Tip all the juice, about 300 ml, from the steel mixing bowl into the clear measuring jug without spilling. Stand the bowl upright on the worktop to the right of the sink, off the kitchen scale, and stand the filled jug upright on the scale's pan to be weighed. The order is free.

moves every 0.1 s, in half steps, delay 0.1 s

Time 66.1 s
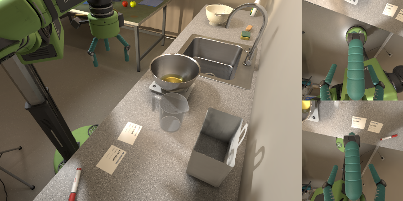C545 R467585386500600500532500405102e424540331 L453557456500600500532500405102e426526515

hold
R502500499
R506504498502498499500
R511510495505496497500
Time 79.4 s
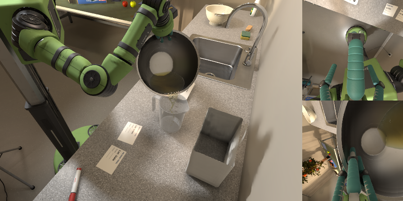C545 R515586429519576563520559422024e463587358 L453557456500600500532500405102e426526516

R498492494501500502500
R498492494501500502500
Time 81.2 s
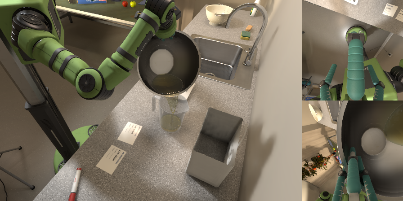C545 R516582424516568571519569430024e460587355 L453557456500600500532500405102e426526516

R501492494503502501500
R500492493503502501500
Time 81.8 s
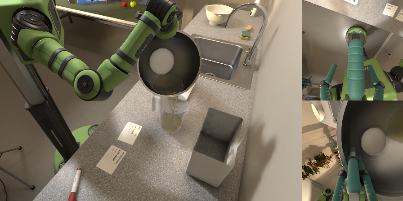C545 R516581422516566574518571432024e460587354 L453557456500600500532500405102e426526516

R500494493503500501500
R500494493503500501500
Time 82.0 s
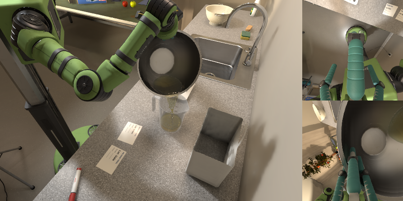C545 R517580422516565575517573433024e459587354 L453557456500600500532500405102e426526516

R499492491504500502500
R501492490504500502500
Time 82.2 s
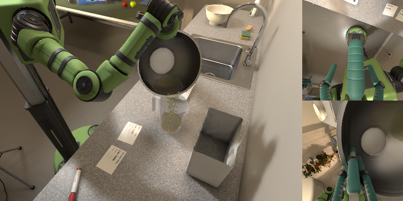C545 R517580421516564575517573434024e459587353 L453557456500600500532500405102e426526516

R501492490506500501500
R502492489506500501500
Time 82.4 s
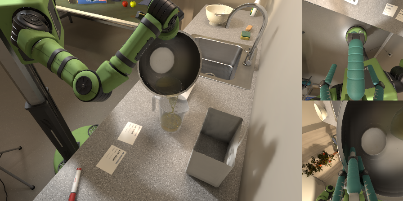C545 R517579420515563576517575436024e459587353 L453557456500600500532500405102e426526516

R502490489506500501500
R501490487506500501500
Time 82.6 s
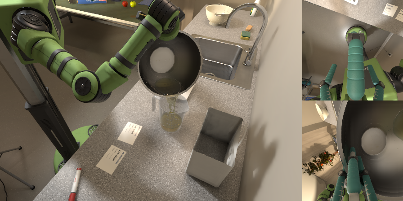C545 R517579420515561578516576437024e459588353 L453557456500600500532500405102e426526516

R501490487506500501500
R500492488506500501500
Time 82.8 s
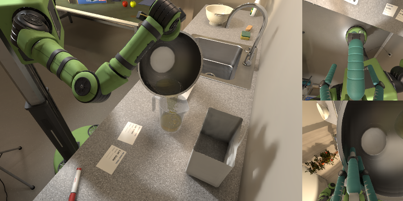C545 R517578418515559579516577439024e458588352 L453557456500600500532500405102e426526516

R501492490506500501500
R502492489506500501500
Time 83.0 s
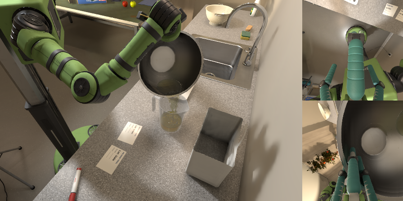C545 R518578417514558580516579441024e458588352 L453557456500600500532500405102e426526516

R502490489506500501500
R501490487507500503500
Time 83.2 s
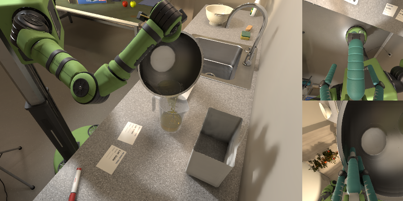C545 R518577416514556581515580442024e458588352 L453557456500600500532500405102e426526516

R501492487507500503500
R501492487506500501500
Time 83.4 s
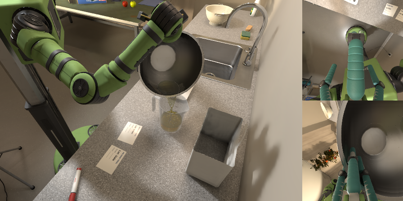C545 R518576415514554583515581444024e458588351 L453557456500600500532500405102e426526516

R501492487506500501500
R503490486507500503500
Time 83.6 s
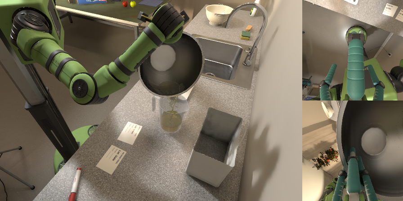C545 R518576414513553584514583446024e457588351 L453557456500600500532500405102e426526516

R503490483509500503500
R504488481511500502500
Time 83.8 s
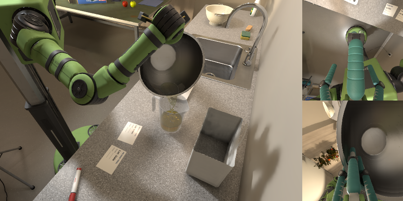C545 R519575413513551585514584447024e457588351 L453557456500600500532500405102e426526516

R505490478511500502500
R505488475511500502500
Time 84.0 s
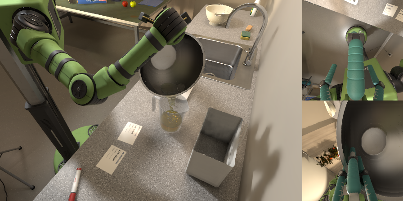C545 R519574411512548587513586451024e457588351 L453557456500600500532500405102e426526516

R506488472512500504500
R506488472514502503500
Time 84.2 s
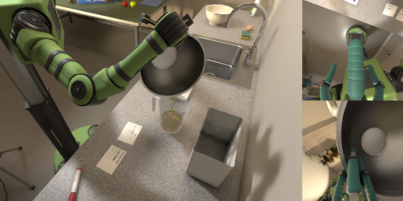C545 R520573409512545589512588454024e457588350 L453557456500600500532500405102e426526516

R506488472514500503500
R507490474514500503500
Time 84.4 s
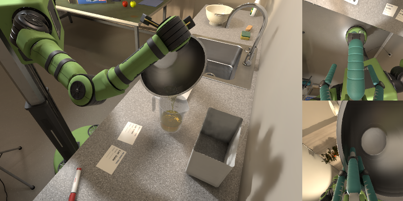C545 R521572406512541590511590458024e456588350 L453557456500600500532500405102e426526516

R505488475512500504500
R505490478512500504500
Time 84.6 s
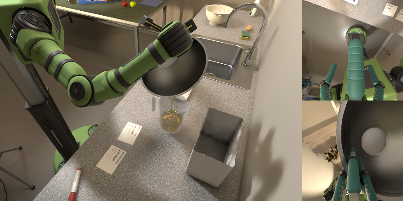C545 R521571404511537592510592462024e456589350 L453557456500600500532500405102e426526516

R503492483509500503500
R502494489
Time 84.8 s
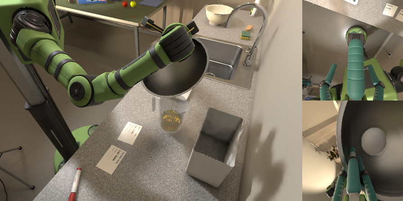C545 R522571401511534593509593465024e456589350 L453557456500600500532500405102e426526516

R501496494503500501500
hold
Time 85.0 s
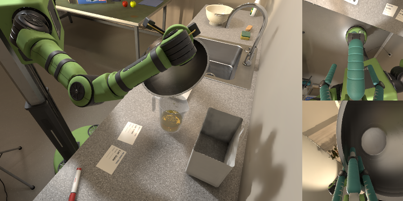C545 R522570400510532594508594468024e456588350 L453557456500600500532500405102e426526516

hold
hold
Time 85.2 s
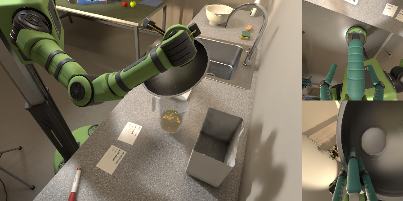C545 R522570400510531594508594468024e456588350 L453557456500600500532500405102e426526516

hold
hold
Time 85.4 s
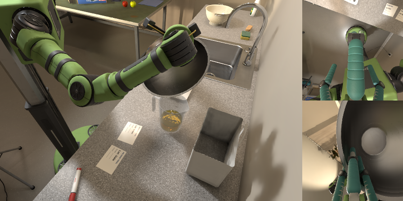C545 R522570400510531594508594468024e456588350 L453557456500600500532500405102e426526516

hold
hold
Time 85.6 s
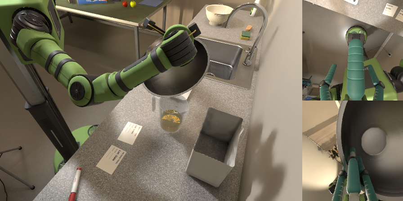C545 R522570400510531594508594468024e456588350 L453557456500600500532500405102e426526516

hold
hold
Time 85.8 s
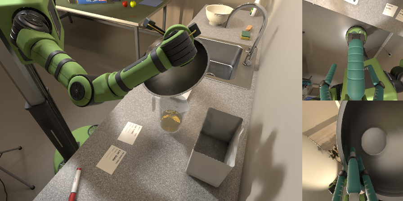C545 R522570400510531594508594468024e456588350 L453557456500600500532500405102e426526516

hold
hold
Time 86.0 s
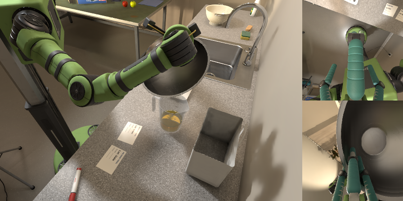C545 R522570400510531594508594468024e456588350 L453557456500600500532500405102e426526516

hold
hold
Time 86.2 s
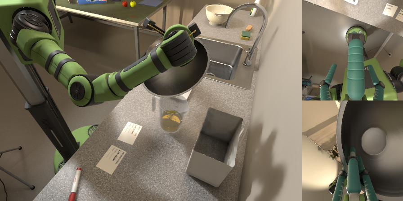C545 R522570400510531594508594468024e456588350 L453557456500600500532500405102e426526516

hold
hold
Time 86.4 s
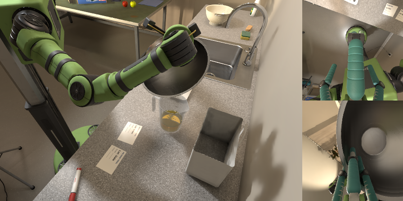C545 R522570400510531594508594468024e456588350 L453557456500600500532500405102e426526516

hold
hold
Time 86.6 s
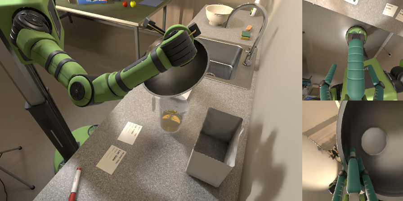C545 R522570400510531594508594468024e456588350 L453557456500600500532500405102e426526516

hold
hold
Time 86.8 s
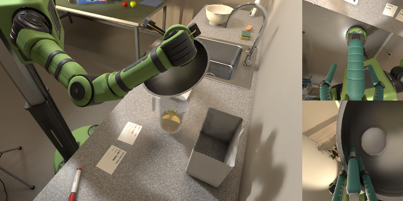C545 R522570400510531594508594468024e456588350 L453557456500600500532500405102e426526516

hold
hold
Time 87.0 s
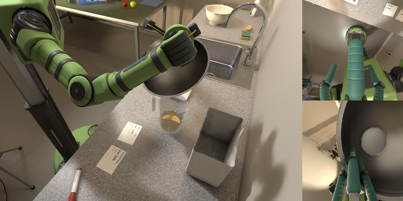C545 R522570400510531594508594468024e456588350 L453557456500600500532500405102e426526516

hold
hold
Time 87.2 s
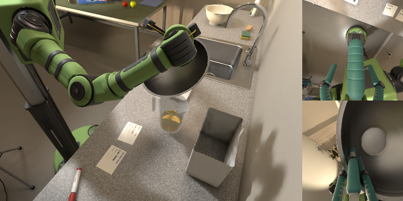C545 R522570400510531594508594468024e456588350 L453557456500600500532500405102e426526516

hold
hold
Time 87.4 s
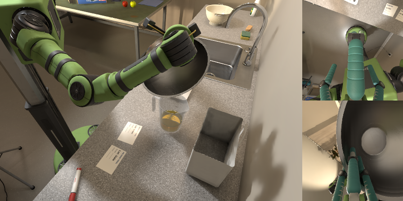C545 R522570400510531594508594468024e456588350 L453557456500600500532500405102e426526516

R496500512496500498500
R490504525489500498500
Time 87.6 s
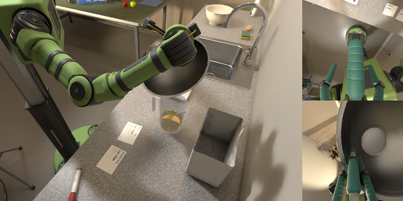C545 R522570400510531594508594468024e456588350 L453557456500600500532500405102e426526516

R485508543481500496500
R485510553474500493500
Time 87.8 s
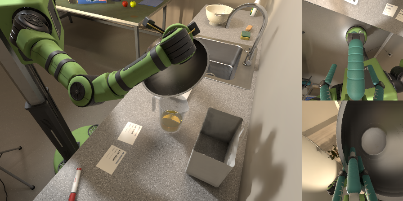C545 R522571402511534593509593465024e456589350 L453557456500600500532500405102e426526516

R481514558470502491500
R480518556465502490500
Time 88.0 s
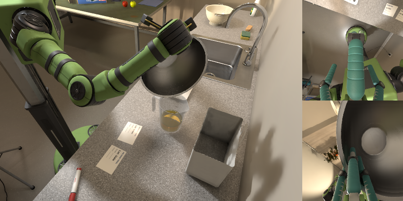C545 R520572406512541590511590457024e457588350 L453557456500600500532500405102e426526516

R479518540463504491500
R477518520463506491500
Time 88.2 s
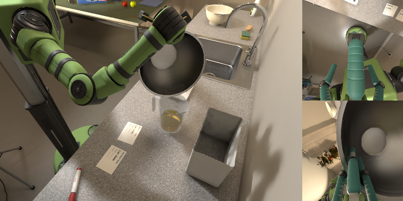C545 R519574412514551585513584448024e457588351 L453557456500600500532500405102e426526515

R477518494464510492500
R478516474464512492500
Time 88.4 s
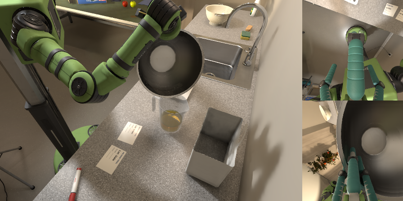C545 R517576415517561578514576437024e457586350 L453557456500600500532500405102e426526515

R479516457462514494500
R479518447462516494500
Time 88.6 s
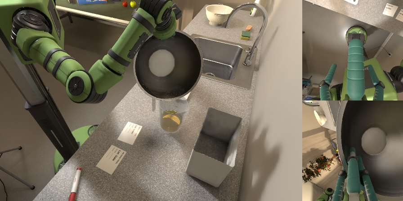C545 R515577413522569569513568428024e456584348 L453557456500600500532500405102e426526515

R481520441463516495500
R483524437462516496500
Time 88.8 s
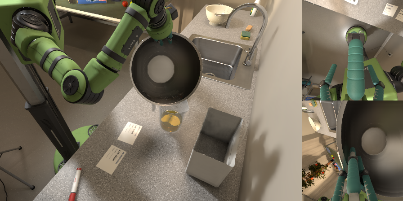C545 R513579408527576559511558420024e454582346 L453557456500600500532500405102e426526516

R485530433461516499500
R486536431461516499500
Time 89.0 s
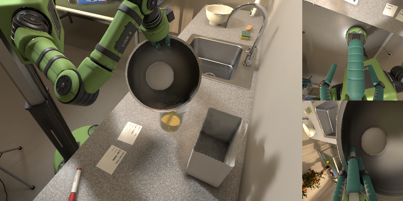C545 R511581402531582548507548413024e452580343 L453557456500600500532500405102e426526516

R485544429462516501500
R485550426462516501500
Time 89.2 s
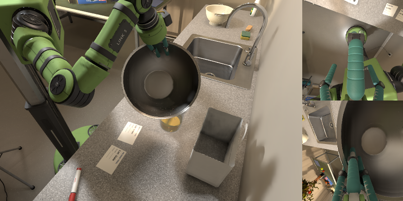C545 R510585396533587536502537407024e450579341 L453557456500600500532500405102e426526516

R486554423461516502500
R486556421461516502500
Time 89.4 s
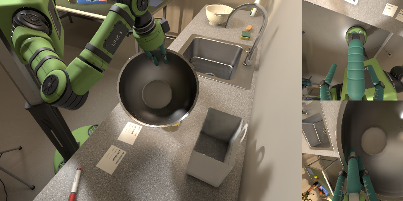C545 R509590389535591524497526403024e446578338 L453557456500600500532500405102e426526516

R485558419460516505500
R484558417461516506500
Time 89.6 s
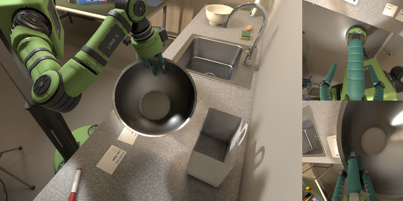C545 R508595382535593510492514401024e443576335 L453557456500600500532500405102e426526516

R484560417464516507500
R483564416466516506500
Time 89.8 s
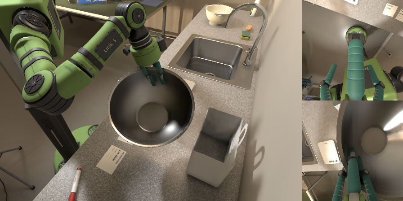C545 R507599376534594501488505401024e440575333 L453557456500600500532500405102e426526516

R482572418470514505500
R483578423473512506500
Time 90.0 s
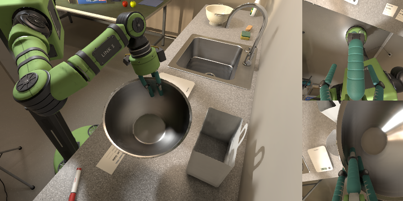C545 R505607366532594486482491402024e436573331 L453557456500600500532500405102e426526516

R484586432477510505500
R483590442482508505500
